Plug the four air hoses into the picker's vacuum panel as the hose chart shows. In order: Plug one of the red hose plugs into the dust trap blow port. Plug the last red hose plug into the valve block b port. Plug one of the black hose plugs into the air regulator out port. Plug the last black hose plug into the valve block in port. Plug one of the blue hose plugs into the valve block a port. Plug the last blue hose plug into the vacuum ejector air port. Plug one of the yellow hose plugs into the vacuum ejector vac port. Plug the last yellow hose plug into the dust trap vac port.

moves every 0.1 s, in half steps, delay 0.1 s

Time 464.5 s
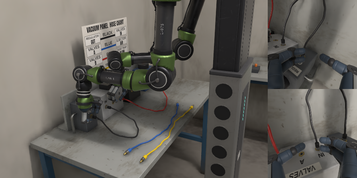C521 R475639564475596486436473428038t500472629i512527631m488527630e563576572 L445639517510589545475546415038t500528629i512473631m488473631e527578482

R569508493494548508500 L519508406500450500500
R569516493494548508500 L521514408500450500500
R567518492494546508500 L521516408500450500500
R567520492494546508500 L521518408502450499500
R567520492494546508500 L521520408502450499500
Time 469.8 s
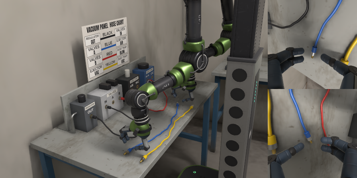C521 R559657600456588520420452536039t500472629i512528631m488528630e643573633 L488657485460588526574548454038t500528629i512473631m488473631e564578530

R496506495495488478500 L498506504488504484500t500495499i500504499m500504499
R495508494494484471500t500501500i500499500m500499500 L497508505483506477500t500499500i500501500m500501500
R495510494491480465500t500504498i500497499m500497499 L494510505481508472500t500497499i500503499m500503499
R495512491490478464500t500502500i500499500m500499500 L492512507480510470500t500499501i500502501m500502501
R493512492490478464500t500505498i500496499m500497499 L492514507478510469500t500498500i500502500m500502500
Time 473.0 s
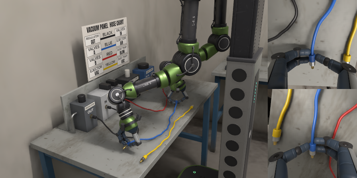C521 R554661597488599500401488506009t500486628i512512631m488514631e623578621 L486659493490599511570514430009t500514628i512487630m488486630e558578525

R474468509502478536500m500495498 L504448560526532530500
R472468511503476534500 L501450565524534527500
R465470514504472529500 L499456575517540520500
R456472517503466521500 L495464583509544511500t500496498
R449476517502462511500 L495474592501548504500
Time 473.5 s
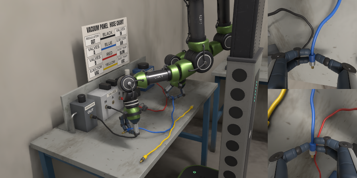C521 R547655599467594497407467488009t500486628i512512631m488514631e630577623 L486649507480594529546535418009t500514628i512487630m488486630e571577529

R445482519503460503500 L493478593496548501500t500496499
R443484520505460496500 L494482595494550500500t500495498i500504498
R443486520505460493500 L493482593493550498500m500505498
R442486518505460493500 L494484595493550498500t500494497i500505498m500506497
R445486519505460493500 L494482595493550498500
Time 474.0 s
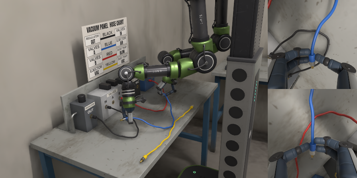C521 R535652603470595490414468461009t500486628i512512631m488514631e620578620 L485645527492595530515531406009t500513628i512487630m488486630e573577525

R442486518505458493500 L494482595494550500500t500494497
R445486519505458493500 L494482595494550500500i500506497
R442486518505458493500 L494482595494550500500
R442486518505460493500 L493482596493550498500
R436488521505460493500 L491488600493550498500t500495498i500504498m500506498
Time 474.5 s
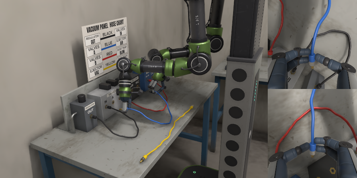C521 R523649607479596484428474436009t500486628i512512631m488513631e607578618 L483642546502597525481525405009t500513628i512488630m488486630e567578522

R429492524505460493500 L487498604493548498500t500496498m500505498
R415500533505462493500 L475520609494544500500t500495498m500506498
R409506539503468495500 L466538611496540498500t500494497i500505497m500506497
R416510538503476495500t500506497i500495497m500495497 L463548598497530500500t500493497m500507497
R434510531503482497500m500494497 L469542577497522500500i500506497
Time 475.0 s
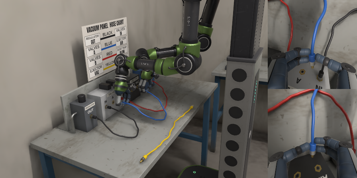C521 R507649613488598482445478420009t500486628i512512631m488514631e588574617 L478647568510598519453521414009t500513628i512488630m488487631e554578528

R460506518t500507497i500494497m500493497 L482528547
L494512524500506500500
Rt500506497i500495497m500494497
Rt500504498m500495498 Lt500496498i500504498m500505498
hold
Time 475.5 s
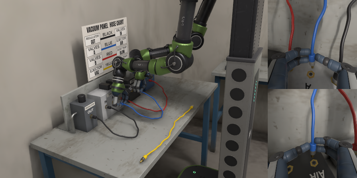C521 R502650616489598483448479417009t500487628i512512631m488514631e583572617 L476650574512598517448521417009t500513628i512488630m488486631e549578531

L500500500501500502500
hold
hold
hold
hold
hold
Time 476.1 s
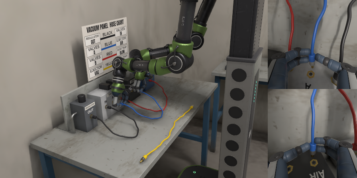C521 R501650616489598483448479417009t500487628i512512631m488514631e583572617 L476650574511598518448521417009t500513628i512488630m488486631e549578531

R504498499 L503496497
hold
hold
hold
R498498504501496504500 L497498503503504503500
R494498508505492509500 L491498505504510507500
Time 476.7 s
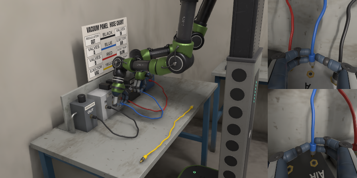C521 R502650616489598483449479417009t500487628i512512631m488514631e583572617 L476650574511598518448521417009t500513628i512488631m488486631e550578531

R489498512508488512500 L485498507508514512500
R486498512509486513500 L484498509507516515500
R483500514508488512500 L482498510508512512500
R481500514505490509500 L481498511505508509500
R481498514502494506500 L479498513
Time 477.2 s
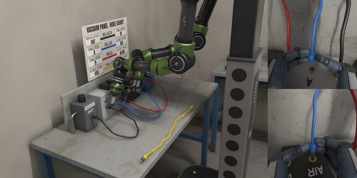C521 R498650619482597486458480412009t500487628i512512631m488514631e585573617 L472650576505597522439521423009t500513628i512488631m488486631e551578530

R484498512 L481498511
R491498508 L488498508
R494498505 Lt500495498m500506497
Rt500506497m500494497 L497498503501500502500t500494497i500505497
Rt500507497i500494497m500493497 Li500506497m500507497
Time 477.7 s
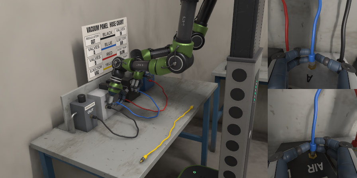C521 R496650620482597486459480411009t500487628i512512631m488514631e583573617 L470650577504597522438520424009t500513628i512488631m488486631e549578531

Rt500507496m500493496 Lt500493496
L497498503
R495498504t500511493i500490494m500489494 L495498504t500489493i500510495m500511494
R493498504t500517488i500485491m500484491 L494498505t500484489i500514492m500516491
R488498508 L488498508t500483488i500515491
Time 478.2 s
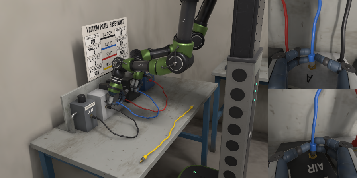C521 R496651620482597486459480411007t500488627i512511630m488514631e583572617 L470650577504597523438520424007t500512627i512488630m488486631e549578531

R482498510 L484496512
R479498513 L479496513m500517491
R476496515 L476496515t500485490
R472496516 L473496518
R469496519 L469496519
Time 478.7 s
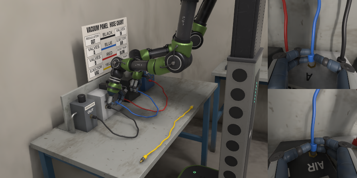C521 R494651621481597487459480411006t500489626i512511630m488514631e580571617 L468650578505597522438520424006t500510626i512489630m488486631e547577533

R476498515 L473496518
R485496507 L487496509
R496496501500502503500 L497496503
R505496496 L507496496
R510496494 L513496494
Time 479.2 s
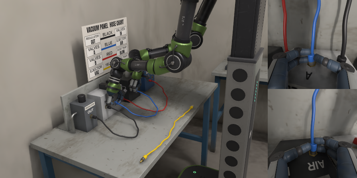C521 R494651621481597487459480411006t500489626i512511630m488514631e581572617 L467650578504597523438520424006t500510626i512489630m488486631e547578532

hold
R509496495
Rt500512493i500489494m500486493
Rt500511494i500490494m500487493
Rt500513492i500488493m500486492
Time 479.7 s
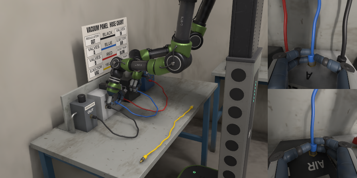C521 R494651621481597486459480411007t500489627i512511630m488514631e582572617 L468650578504597523438520424005t500511626i512489630m488486632e548578531

Rt500514491m500485491 Lm500517490
R506498498t500508495i500493495m500491494 L507498496t500491494i500508495m500511493
R504498499t500497500i500504499m500501498 L506498498t500503500i500497499m500500497
Rt500489502i500511500m500508499 Lt500512503i500489501m500492499
R504496499t500488503i500511500m500509500 L505496496t500513503i500488500m500491499
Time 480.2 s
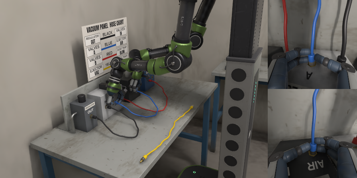C521 R494651621481597486459480411013t500485627i512515630m488516630e582572617 L468650578504597523438520424012t500514627i512485630m488485630e548578531

R510478502t500489502i500509500m500509500 L505480493t500512503i500490500m500491500
R517460501500502500500t500495501i500504500m500504500 L504462486500498500500t500505501i500496500m500496500
R536454496496512501500t500499500i500501500m500501500 L513448463502490499500t500501500
R558458484493524504500 L523446438504478499500t500499500
R577470473490534506500 L535454415507466499500m500501500
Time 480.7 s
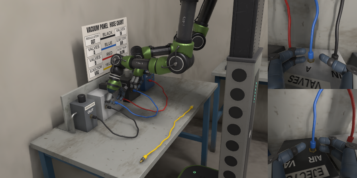C521 R500643619479597486452477415030t500476629i512523630m488523630e588574617 L470642571503597524444522420030t500524629i512477630m488477630e552578529

R588482467487542509500t500496500i500505500m500504500 L540464402509458498500t500504500i500495500m500496500
R594496462485544507500t500495500m500505500 L542474398509454498500t500505500m500495500
R596506462482546507500 L540484397509454498500
R598516463484546506500 L540496399509452498500
R601524463482546507500 L540506399510452499500
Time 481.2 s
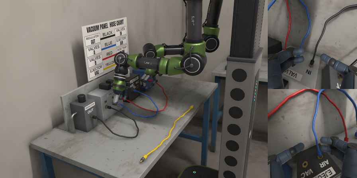C521 R519644612468594485430466437039t500471629i512527630m488528630e608578618 L478638550495595531472529408039t500529630i512472631m488472630e566578522

R602530462485546507500 L540512399509452498500
R605532462484546509500 L541514401509452498500
R606532461484548509500 L540516402509452498500
R605530460484548506500 L540516402510452499500
R599528462486548502500 L540518402509452498500
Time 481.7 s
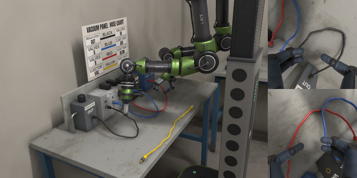C521 R538650604459590487417457465040t500471629i512528630m488528630e630577622 L484641532486593535502535406039t500529630i512472631m488472630e577576524

R591522461487548498500 L540518402509452498500
R581518465491546492500 L539518401509452498500
R571512466494546487500 L539518401509454498500
R562510468494546481500 L539518401509454498500
R558508469495544478500 L537518402509452498500
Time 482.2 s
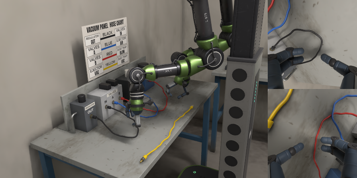C521 R554653597461592496408460497040t500471629i512528630m488528630e639575627 L492645511476590535533542415039t500529630i512472631m488472630e581575533

R555506469495544478500 L538518404509452498500
R555506469497544479500 L539518401509452498500
R555506469497546479500 L539518401509452498500
R555506469496546480500 L540522397507452496500
R555506469496544480500 L542532393507454496500
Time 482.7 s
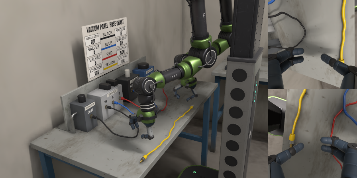C521 R566655591475597505407474528040t500471629i512528630m488528630e638575630 L499649491465588532559547435039t500529630i512472631m488472630e574576538

R553506470496544480500 L542540390507458496500
R547504475496538483500 L538542404506466498500
R538504480495530485500 L530538421504474499500
R524502488497518490500 L519526452
L510512475
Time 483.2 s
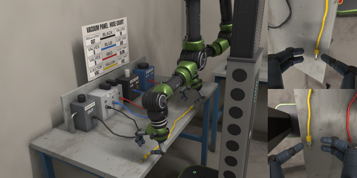C521 R575656585487599507415486551040t500471629i512528630m488528630e639575632 L506656472459587527573549453039t500529630i512472631m488472630e564578534

R504500499 L505504493499498498500
hold
hold
hold
hold
R500500500 L500500500
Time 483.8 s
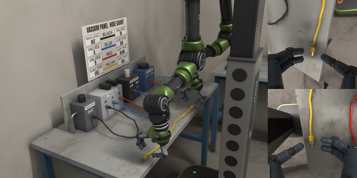C521 R575656585489599507416487552040t500471629i512528630m488528630e639575632 L506657471459587527574548453039t500529630i512472631m488472630e563578533

R498500501 L497500500
hold
hold
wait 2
R500504500499502498500t500505500i500495500m500495500 L500502503496500495500t500495500i500505500m500505500
R500508500497502497500 L498504504492500488500
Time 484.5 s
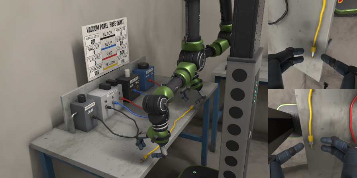C521 R575656585489599507416487552039t500472629i512527630m488527630e639575632 L506657471460588526574548453038t500528630i512473631m488473630e563578533

R500516500495502494500 L495508507486500478500
R500522500494502490500t500502499 L492512507482500470500t500498499m500501500
R498530501492504488500t500501500i500500501 L490514506478502466500t500499500
R497534503493504485500i500499500 L488516508477502464500m500501500
R498534501492504488500 L488516508476502463500
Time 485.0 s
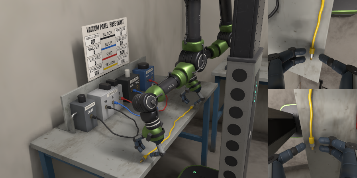C521 R575661585496600502416495554030t500476629i512523631m488523630e636576628 L504660472478597515581526448030t500524629i512477630m488476630e563578530

R500534500 L489516509477500464500
R500528500497502497500 L491522508478500469500
R500524500t500504500i500496500m500496500 L494528505483500475500t500496500i500504500m500504500
R501518502t500505500i500495500m500495500 L497532503t500495500i500505500m500505500
R503514500t500505500 L498530501t500495500i500505500
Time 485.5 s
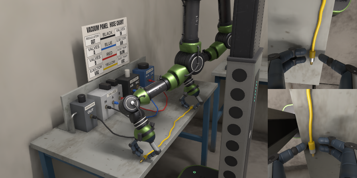C521 R575667585499600500417499555022t500480629i512519630m488520630e633576626 L503666473500600501584501446022t500520629i512480630m488481630e557578525

R503508500500500500500t500505500i500495500m500495500 L501520502499500498500t500495500i500505500m500505500
Rt500504501i500495500m500495500 Lt500495500i500505500m500505500
Rt500504501i500495500m500495500 Li500505500
R500506500t500503501i500495500m500495500 Lt500497501i500505500m500505500
Rt500498501i500495500m500501500 Lt500501501i500501500m500501500
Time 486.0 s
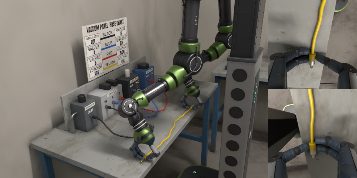C521 R575667585500600500417500555012t500485628i512513631m488514631e633576626 L503667473500600500584500446012t500515628i512486631m488486631e556578524

Rt500500501i500499499m500499499 Lt500498499i500502499m500502499
Rt500504499i500497498m500496498 Lt500495497i500504497m500504497
Rt500507497i500495497m500493497 Lt500493496i500505497m500505497
R500504500t500508497
L501502502t500494498
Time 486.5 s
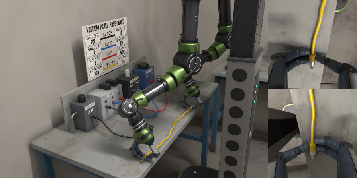C521 R575667585500600500417500555009t500486627i512512630m488513630e633577626 L503667473500600500584500446010t500514627i512487629m488487629e556578524

R501500502
L501500502
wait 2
R500484506503498503500 L499484514501506502500
R498468510504494507500 L493470532504512505500
R494456524507486518500t500505498 L485458568508522509500i500504499m500504499
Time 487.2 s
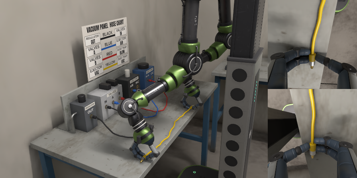C521 R575666586499600501417499555009t500487628i512512630m488514630e634576627 L503666474500600500583500444010t500514628i512487630m488486630e558578525

R492454536511480525500t500504498i500496498m500495498 L478458601512532514500t500497499i500503499m500503499
R491454545513474531500 L472458624516540515500
R489454549514472535500 L470460634517544517500t500496498i500504498m500504498
R488454550516472537500 L469460635518544518500t500495497i500505498
R486454551516472537500 L469462635520544520500t500494497m500505498
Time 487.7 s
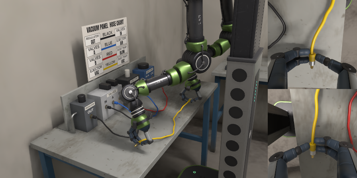C521 R572657593479598507411478541009t500487628i512512630m488514630e644573632 L497658496492599510567513427011t500514628i512486630m488486630e570577529

R483456557515468532500t500505498 L467462637520544520500
R478460564512464526500t500504498 L470464637518544518500t500494497i500505497
R473468573507460518500t500505498 L480466639516544515500i500506497
R471476580505456512500t500506497i500495498m500494498 L491470640513544512500
R470482584502454506500i500494497m500493497 L506474642508542506500
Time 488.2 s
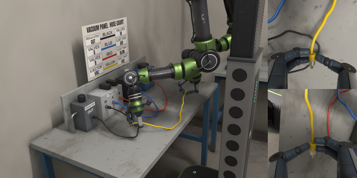C521 R567648608459591505410458513009t500487628i512512630m488514630e655569629 L492650528486596525536529411010t500514628i512487630m488486630e578576524

R470486584503454503500t500507496 L521478643504542502500
R470486584503454500500 L529482644500540500500
R468486586503454500500 L536484643499538498500
R469486587502454499500 L538484642497538500500
R469486587502454499500 L539484643499538498500
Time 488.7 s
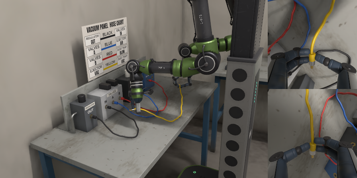C521 R561645625458590491411457483009t500487628i512512630m488513631e652571613 L497646557493596527510528405010t500514628i512487630m488486630e574577516

R469488587503452500500 L539484643497538497500
R467486587501452502500 L539484643497538497500
R467486587501452502500 L539484643496538498500
R469486587501454502500 L541484642496538498500
R469486587503454500500 L539484643496538498500
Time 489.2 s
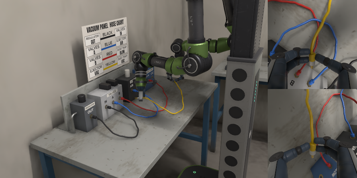C521 R555643641462590478421456457009t500487628i512512630m488513631e637575608 L505643583500597525487525404010t500514628i512487630m488486630e561578521

R469488587503454500500 L539484643497538497500
R462494591503454500500 L537488645497538497500
R456506593500454500500 L533496643497538497500
R446526597500458500500 L519518639496536498500
R442542595500464500500 L504538631496532498500
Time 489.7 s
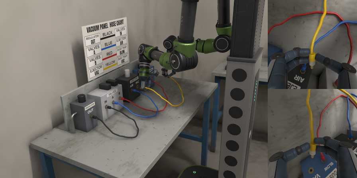C521 R546643661472590466442456432009t500487628i512512630m488513631e620578616 L513642615508598520459522411010t500514628i512487630m488486630e551577541

R447546583503472500500 L493548609497526500500
R457540563503480500500 L490544583499520498500
R473524536503488500500 L494528548
L497512521
hold
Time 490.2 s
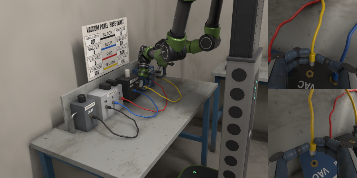C521 R538650674477590462452456424009t500487628i512512630m488513631e608578626 L512650632511598517448520417010t500514628i512487630m488486630e545572558

Rt500504498i500496498m500495498 Lt500496499i500503499m500504499
hold
R500500500 Lm500504498
hold
R500500500501500502500 L499500498
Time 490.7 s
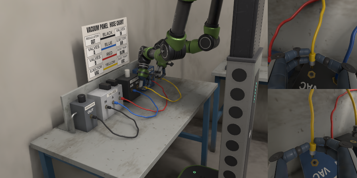C521 R538650674477590463452456424009t500486628i512512630m488514631e607578626 L512650632511598517448521417010t500514629i512486631m488487630e545571558

R496498501503496503500 L492500499501504502500
R490498503504490505500 L481500503503508503500
R482500507505486509500 L474498507503512503500
R477500510505484509500 L469498510503510503500
R478500511504488507500 L474498512501508502500t500495498i500505498
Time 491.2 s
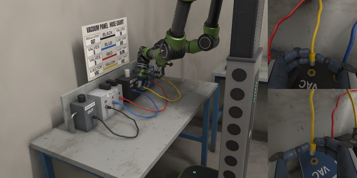C521 R535651675476590463459456420009t500486628i512512630m488514631e607578627 L508650633511598518444521420010t500514629i512487630m488487630e544571559

R478498511504492505500 L479498510
R482498510 L485500507
R484498509 L485498507t500495497m500505498
Lt500494497i500506497
R490500504t500505498m500494497 Lt500493496m500506497
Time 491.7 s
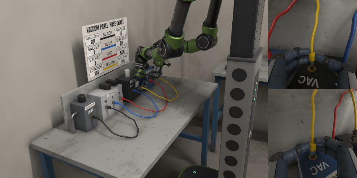C521 R532650677476590464463457418009t500486628i512512630m488514631e604577629 L506651634511598517442521421010t500513628i512486631m488487630e542570562

Rt500506497i500495498 Li500507496
Rt500507496i500494497m500493496
Li500508496
hold
Rm500493497 L490496504500500503500
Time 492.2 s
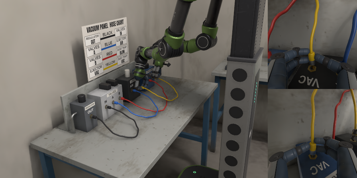C521 R532651677476590464463457418009t500487628i512512630m488514631e604577629 L506651634511598517442521421009t500512628i512485631m488486630e542569562

L493496501497504503500
L497496500493508504500
L502498496491510505500
R496498501 L502498499491510505500
L496498501
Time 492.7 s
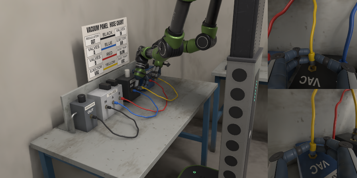C521 R531651678476590464463457418009t500487628i512512630m488514631e604577629 L506651634509599513437515424009t500513628i512486631m488487630e543569563

L491498505
L487498506
L485496507
L490498503
hold
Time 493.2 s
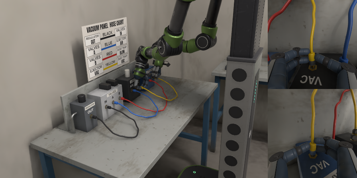C521 R531651678475590464463457418009t500487628i512512630m488514631e604577629 L505651635509599511436514424009t500513628i512486631m488487630e542568565

hold
hold
R496498501t500511494i500491495m500489495 L490496503t500489493i500511494m500510495
R493498504t500516488i500486491m500485491 L485496505t500484488i500516491m500515492
R487498506t500517488m500484491 L484496506
R482496510i500486492 L480496507i500516491
